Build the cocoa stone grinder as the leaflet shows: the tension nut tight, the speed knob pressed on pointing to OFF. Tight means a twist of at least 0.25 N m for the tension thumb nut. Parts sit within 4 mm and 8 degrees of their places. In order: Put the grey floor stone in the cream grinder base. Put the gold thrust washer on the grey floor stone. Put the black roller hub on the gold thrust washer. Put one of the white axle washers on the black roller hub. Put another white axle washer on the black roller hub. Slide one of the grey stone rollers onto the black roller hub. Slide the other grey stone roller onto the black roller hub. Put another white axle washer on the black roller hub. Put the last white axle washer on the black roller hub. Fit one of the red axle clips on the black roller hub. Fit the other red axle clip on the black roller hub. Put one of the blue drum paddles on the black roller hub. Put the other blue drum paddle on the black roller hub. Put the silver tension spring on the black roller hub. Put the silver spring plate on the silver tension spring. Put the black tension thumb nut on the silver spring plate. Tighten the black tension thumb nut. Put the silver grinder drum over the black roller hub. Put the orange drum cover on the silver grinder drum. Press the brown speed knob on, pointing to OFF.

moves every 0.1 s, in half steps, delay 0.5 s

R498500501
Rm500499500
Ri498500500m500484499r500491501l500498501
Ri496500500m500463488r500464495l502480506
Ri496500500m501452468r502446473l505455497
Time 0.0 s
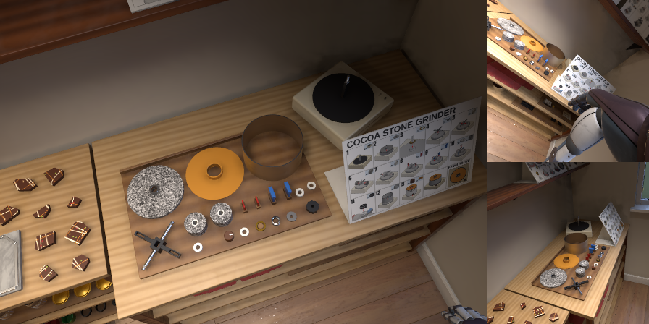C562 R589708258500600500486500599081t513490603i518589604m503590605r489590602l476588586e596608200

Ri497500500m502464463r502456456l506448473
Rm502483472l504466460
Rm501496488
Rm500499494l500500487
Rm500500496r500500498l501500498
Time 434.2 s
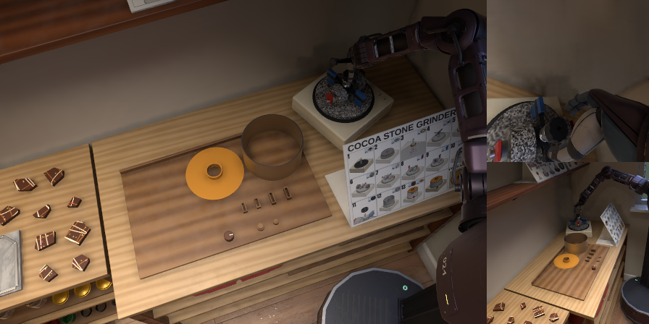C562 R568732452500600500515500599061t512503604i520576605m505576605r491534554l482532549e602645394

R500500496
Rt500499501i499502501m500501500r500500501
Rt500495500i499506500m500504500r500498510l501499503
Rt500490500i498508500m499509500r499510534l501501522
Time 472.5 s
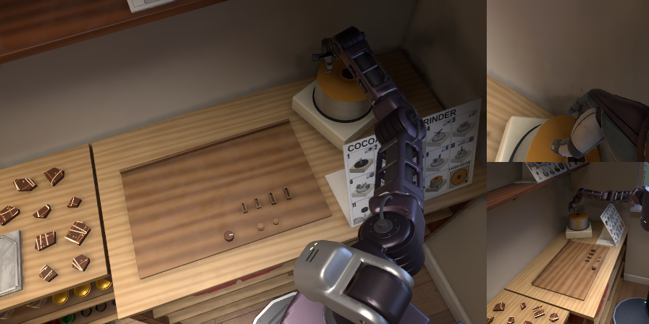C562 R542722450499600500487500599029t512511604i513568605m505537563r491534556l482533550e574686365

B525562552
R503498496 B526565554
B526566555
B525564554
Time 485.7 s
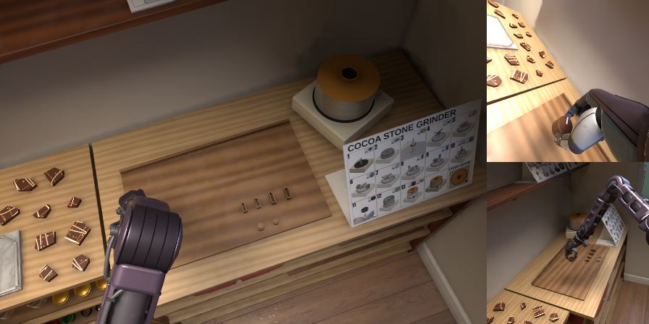C562 R414729334501600499437501577014t513521604i513557605m505538552r492535548l482535543e455631287

hold
B499499500
B496496499
B492491497
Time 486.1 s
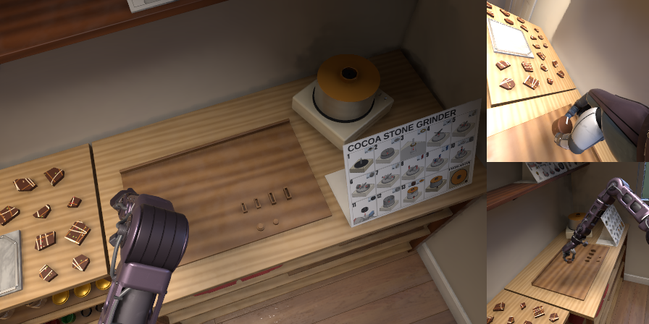C562 R410729334500600499425500566014t513521604i513557605m505538552r492535548l482535543e457634288

B488486495
B484481494
B479476493
B475472492
B472469491
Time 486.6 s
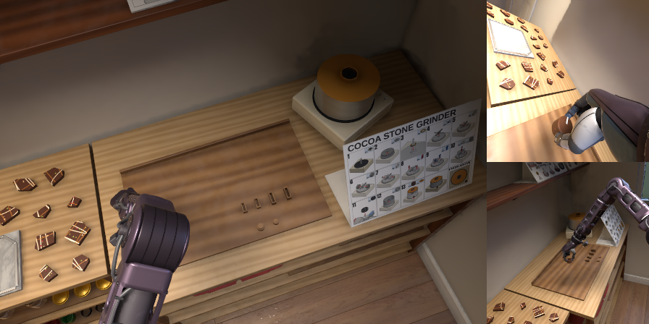C562 R410729334500600499425500566014t513521604i513557605m505538552r492535548l482535543e458634289

B469465489
B466461488
B463458487
B460455486
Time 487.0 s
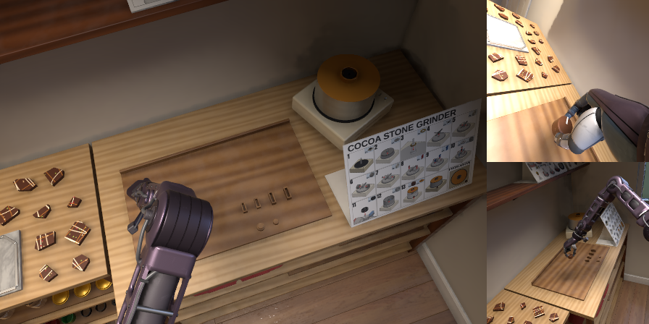C562 R421729342500600499426500568014t513521604i513557605m505538552r492535548l482535543e468634295

B458453486
B456451485
B455449484
B453447484
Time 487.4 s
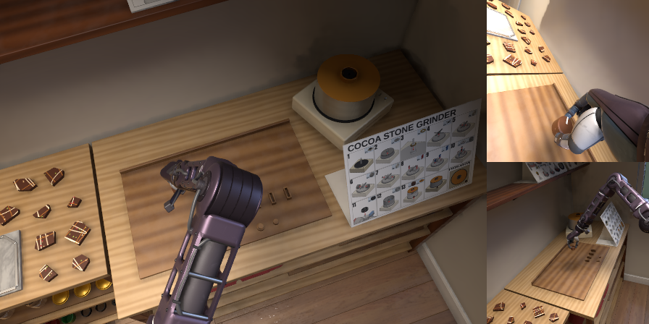C562 R442729355500600499428500570014t513521604i513557605m505538552r492535548l482535543e488634307

B452447484
B452446484
B452446483
B452447483
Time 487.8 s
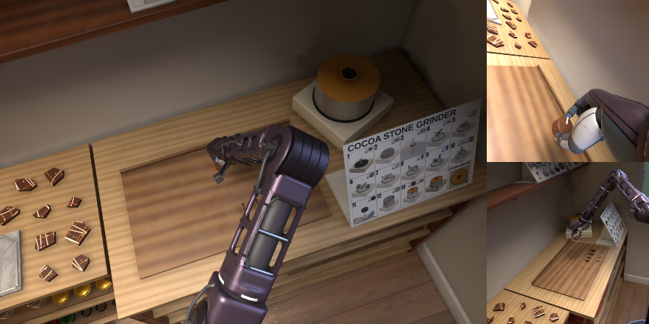C562 R472729372500600499432500573014t513521604i513557605m505538552r492535548l482535543e515634322

B452447484
B454448485
B456450485
B458453485
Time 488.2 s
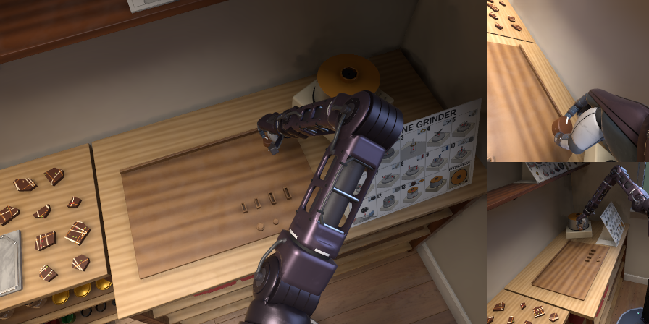C562 R506729390500600499435500576014t513521604i513557605m505538552r492535548l482535543e547634338

B460456486
B463458487
B466461488
B468464489
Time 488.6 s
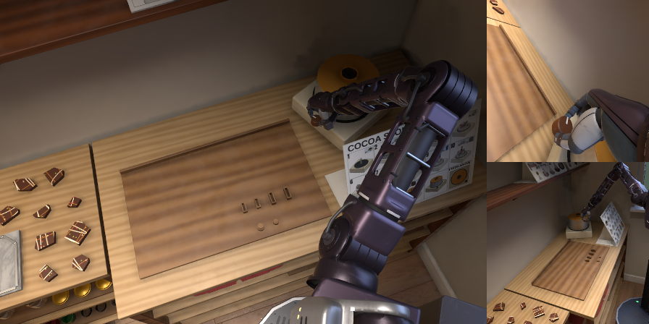C562 R541729406499600499439500579014t513521604i513557605m505538552r492535548l482535543e579634352

B472468491
B476473492
B479477493
B483481494
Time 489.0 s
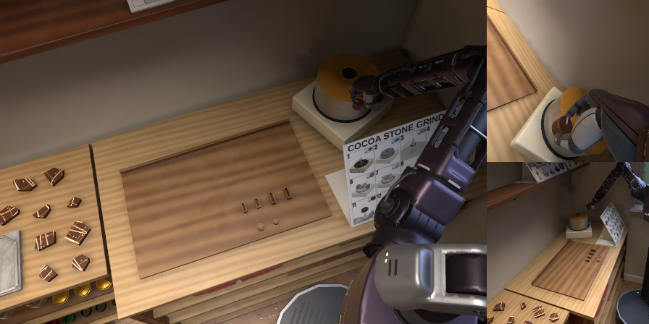C562 R572729418499600499443500582014t513521604i513557605m505538552r492535548l482535543e607634362

B487485495
B492490497
B496495499
hold
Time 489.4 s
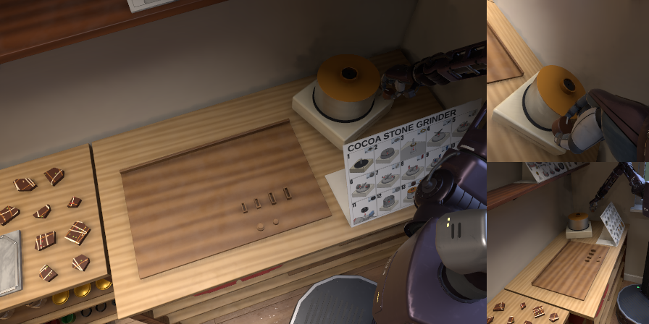C562 R594729427499600499445500584014t513521604i513557605m505538552r492535548l482535543e627634369

hold
hold
R500500500t503519495i503480493r500501499
hold
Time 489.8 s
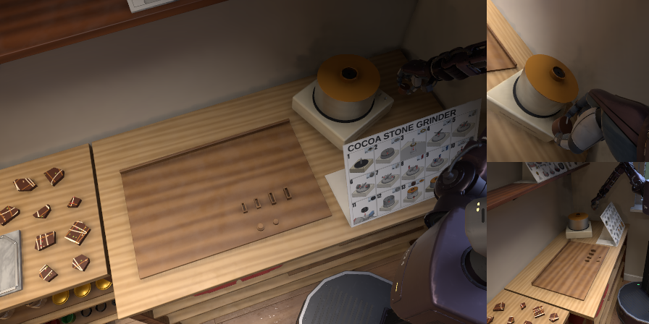C562 R604729430499600499446500584014t513521604i513557605m505538552r492535548l482535543e637634373

hold
hold
R499498502
R509500529
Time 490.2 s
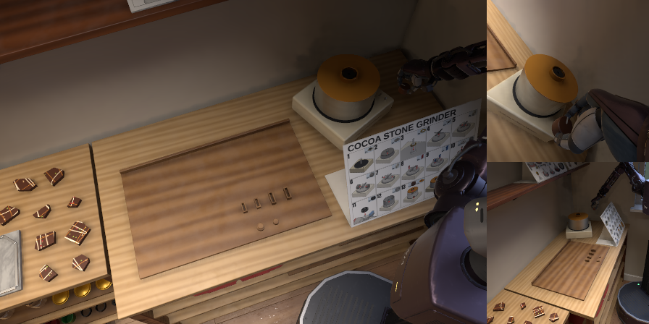C562 R604729430500600500446500584014t513521604i513557605m505538552r492535548l482535543e637634373

R517504556
R518528566499502498500
R513556557
R506584536
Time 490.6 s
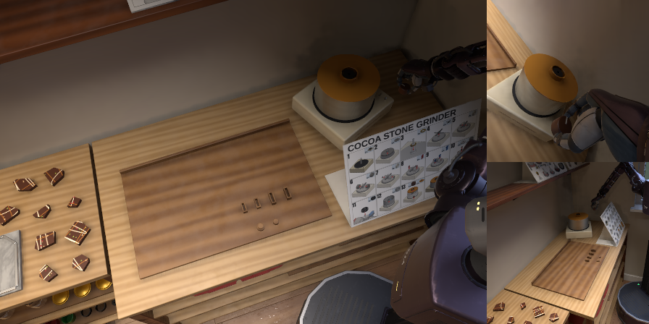C562 R604729430499600499446500584014t514520604i515556605m505538552r492536547l482535543e637634373

R500596515
R498588501
R495568497t503520494l500500499
R496538499
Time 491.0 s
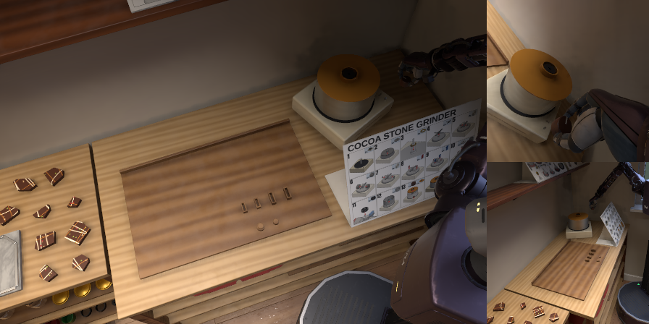C562 R607731439500600499447501585014t514520604i515556605m505538552r492536547l482535543e636639377

R498514499
hold
hold
hold
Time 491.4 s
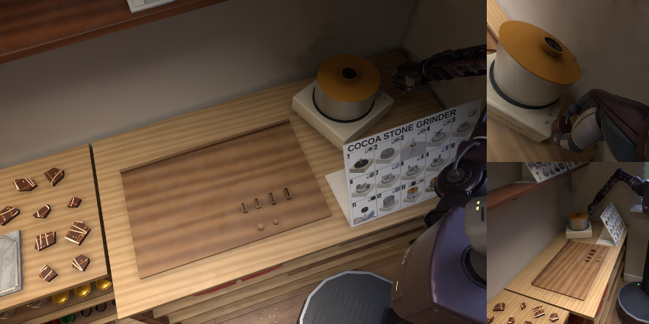C562 R608749444500600499447501585014t514520604i515556605m505538552r492536547l482535543e635656382

R482502516
R468510533
R471528528
R483536513
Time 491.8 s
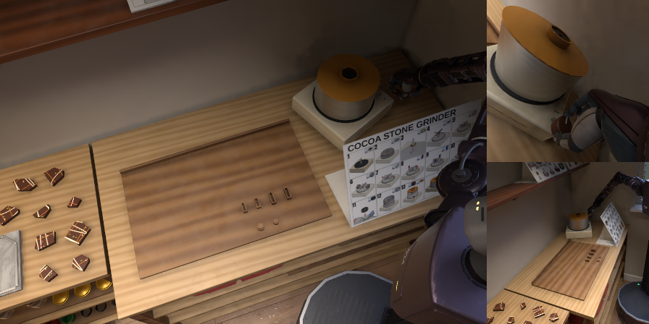C562 R608754444500600499447501585014t514520604i515556605m505538552r492536547l482535542e635661383

R492524502
R498508499
hold
hold
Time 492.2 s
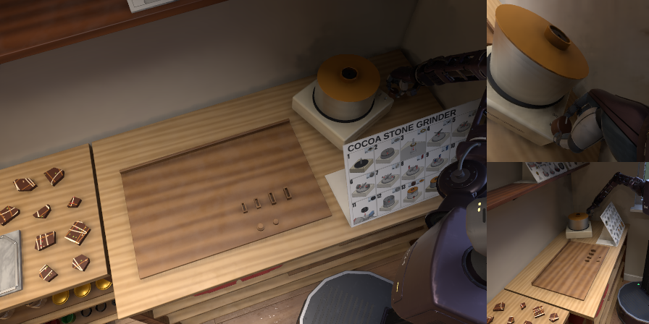C562 R605755447500600499447501585014t514520604i515556605m505538552r492536547l482535542e631662385

hold
R498498499502506499500
R496500499502512499500
R496510499502510499500
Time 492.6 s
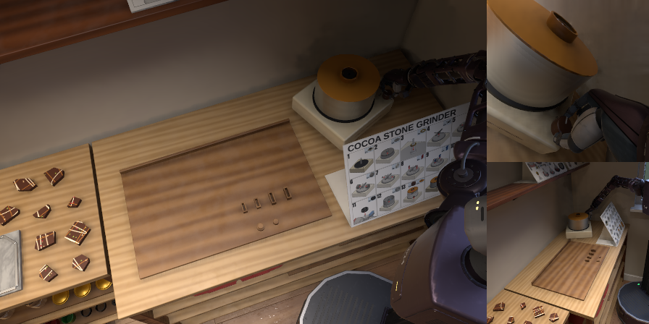C562 R603760449500600499447501585014t514520604i515556605m505538552r492536547l482535542e629668387

R496516499t504520494
R496512501
R498504499
hold
hold
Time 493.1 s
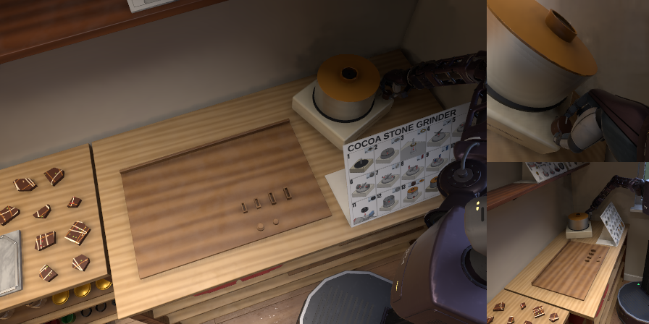C562 R603761449500600500451500587014t514520604i515556605m505538552r492536547l482535542e629667387

hold
hold
hold
hold
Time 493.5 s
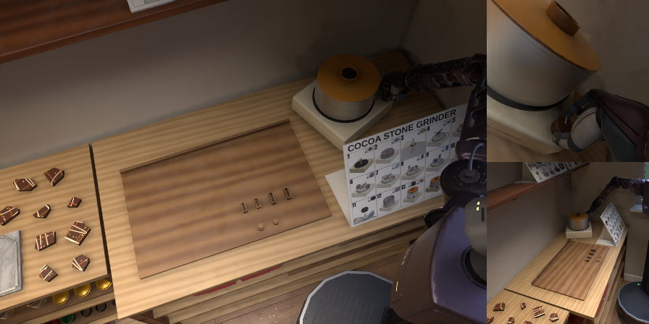C562 R603763450500600500452500588014t515520604i515556605m505538552r492536547l482535542e628670387

R497504497
R497510497
R497508497
hold
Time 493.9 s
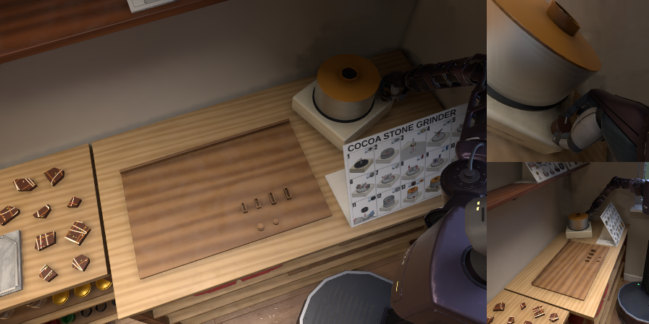C562 R603763450500600500452500588014t516520604i515556605m505538552r492536547l482535542e628670387

hold
hold
R497496497
R495490497
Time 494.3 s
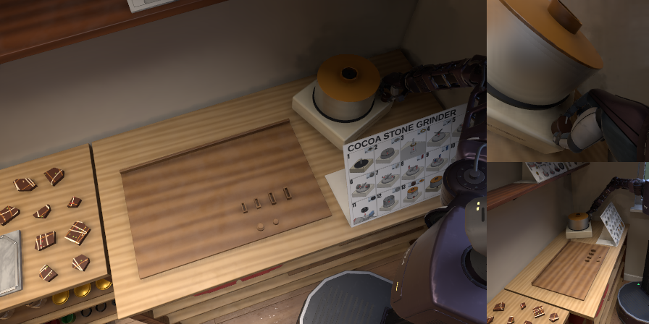C562 R603764450500600500452500588014t515520604i515556605m505538552r492536547l482535542e628671387

R495490497
hold
Rt502521494
hold
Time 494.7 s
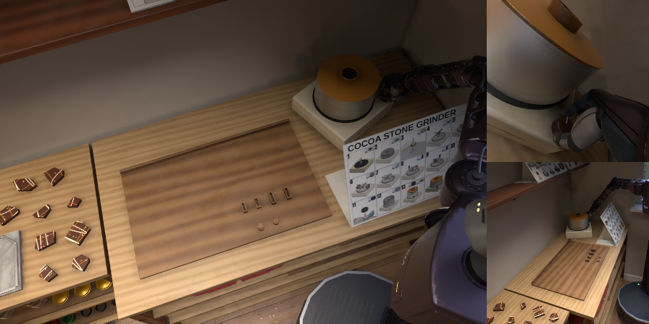C562 R603764450500600501452500588014t515521604i515556605m505538552r492536547l482535542e628671387

hold
Rt501511497i500490497
Rt501500500i500499500
Rt500498500i500502500
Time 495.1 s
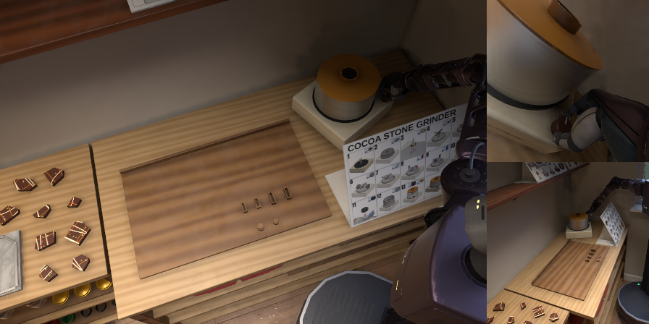C562 R603764450501600500452500588014t515520605i515556605m505538552r492536547l482535542e628670387

Rt501496500i501504500
Rt500492500i501509500m500499502r500500501l500500501
Rt499493500i499509500m500500505r500498505l500499502
Rt498496500i498506500m500500505r500499504l501498505
Ri498502500m500500505r500498504l501499503
R499490498m500500504r500499504l500500502
R499478498m500499504l500500501
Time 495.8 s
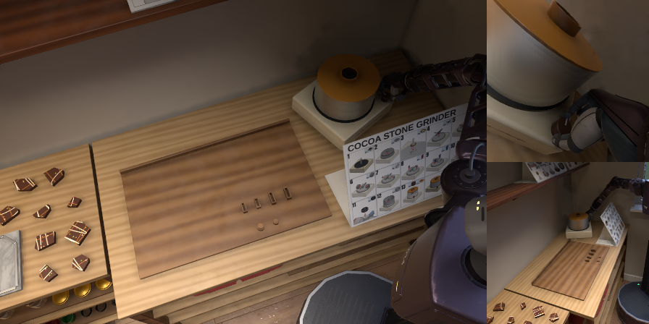C562 R602763449500600500452500588017t515518605i515558606m505538552r492536547l482535542e628670387

R510464493m500499503r500501503
R527452486r500500502l500500501
R545438482m500500501l500500501
R557428483l500500501
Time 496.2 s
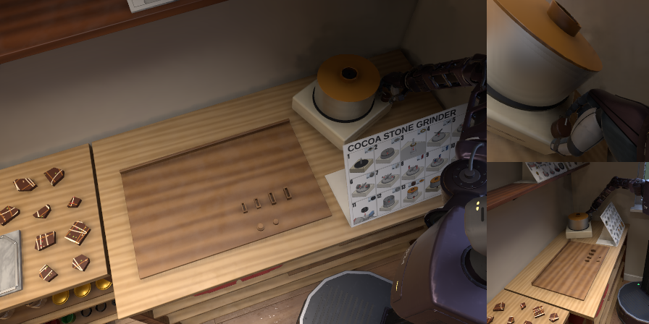C562 R602763449500600500452500588028t513512605i513567606m505538558r492534551l482533546e628670387

R560422484l501500503
R559416487e531442466
R553418490e526448467
R543432491e519458471
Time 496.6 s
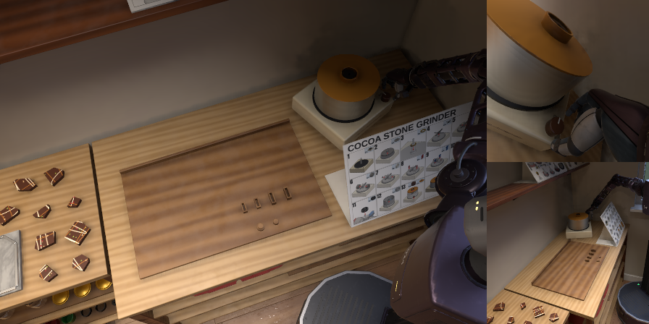C562 R605757448501600500452500588028t513512605i513567606m505536562r492534555l482533547e631664386

R530454495e511476482
R514478498
R502494499
hold
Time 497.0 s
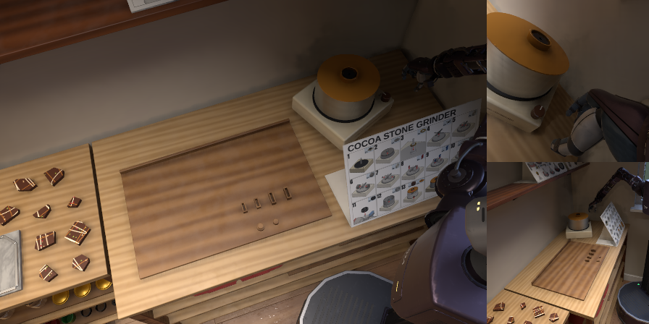C562 R616744446501600501452500588028t513512605i513567606m505537562r492533555l482533549e638651379

hold
hold
hold
R498500499
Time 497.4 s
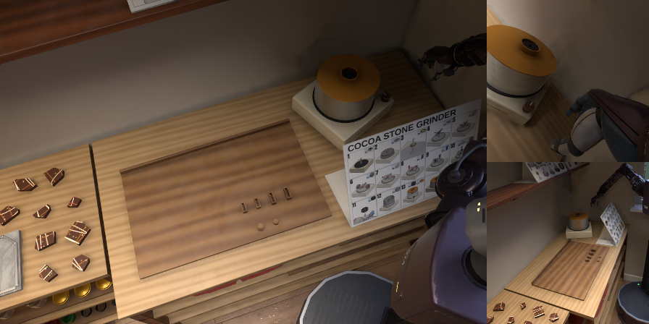C562 R624732445500600500452500588028t513512605i513567606m505537562r492533556l483533550e641645375

R498502499
hold
hold
hold
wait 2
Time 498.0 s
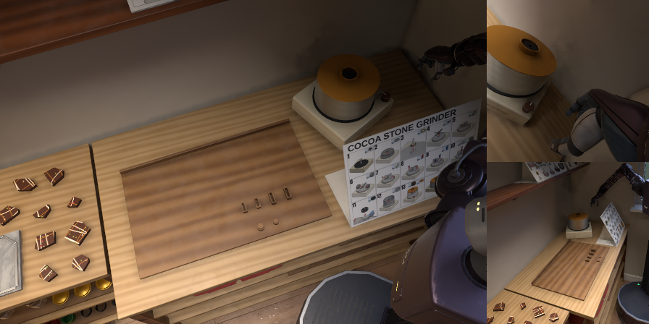C562 R624732445500600500452500588028t513512605i513567606m505537562r492533556l483533550e641645375

hold
hold
hold
hold
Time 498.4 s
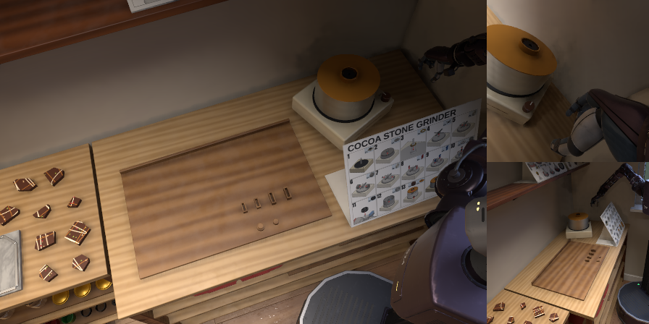C562 R624732445500600500452500588028t513512605i513567606m505537562r492533556l483533550e641645375

hold
hold
hold
hold
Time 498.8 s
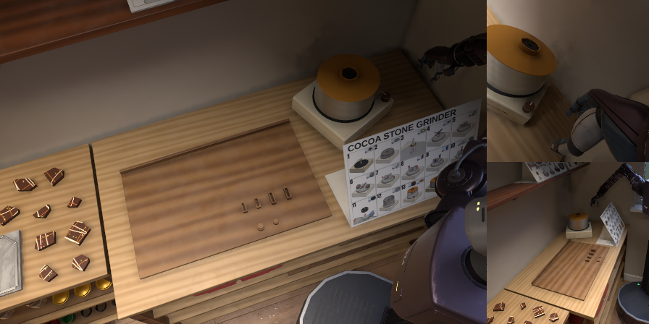C562 R624732445500600500452500588028t513512605i513567606m505537562r492533556l483533550e641645375

done
